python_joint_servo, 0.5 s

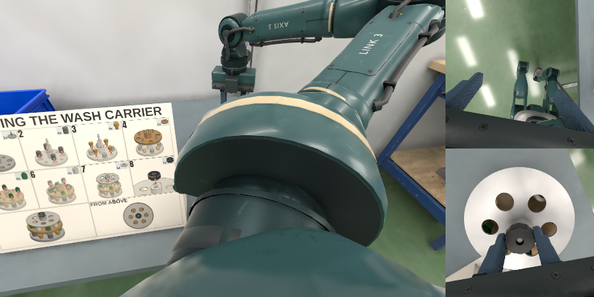R joints 53 130 -65 112 -71 78 69, 184 -575 168, -1 -1 -100, -99 -10 1, 41. L joints 157 43 -121 99 138 -103 48, 353 221 407, 0 0 -100, 0 -100 0, 110. Torso joints 321. Base. Head -72 42. Camera 55 -80 475, 23 -71 -67, -95 -31 0
right.servo_j([0.922, 2.275, -1.132, 1.955, -1.236, 1.353, 1.202])
right.gripper.move(0.041)
left.servo_j([2.748, 0.748, -2.114, 1.730, 2.407, -1.802, 0.844])
left.gripper.move(0.110)
torso.move(0.321)
base.move(0.000, 0.000, 0.000)
head.move(-1.257, 0.733)

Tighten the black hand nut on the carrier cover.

right.servo_j([0.780, 2.321, -1.100, 1.958, -1.153, 1.249, 2.230])
right.gripper.move(0.032)
left.servo_j([2.748, 0.748, -2.114, 1.728, 2.408, -1.802, 0.843])
head.move(-1.255, 0.733)
